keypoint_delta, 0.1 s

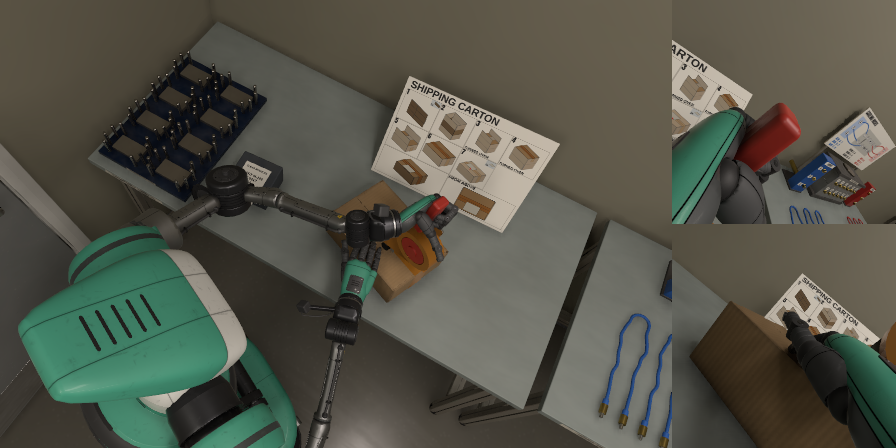R 148 1231 456, 18 79 58, 22 -61 76, 0, tips 55 104 75, 20 114 121, 3 116 123, -14 111 120, -32 105 102. L 342 950 442, 90 6 -43, -43 8 -90, 52, tips -18 27 107, 20 -41 65, 5 -39 65, -10 -33 63, -21 -36 64. Base. Camera 2122, 7 91 42, 100 -8 0

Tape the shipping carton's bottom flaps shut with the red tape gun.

R505512503493510487496507495t501500500i495491503m496486503r496488504l500500500 L503510502499494497502496505t500499500i500499496m500498497r500500499l501500500 B500500500
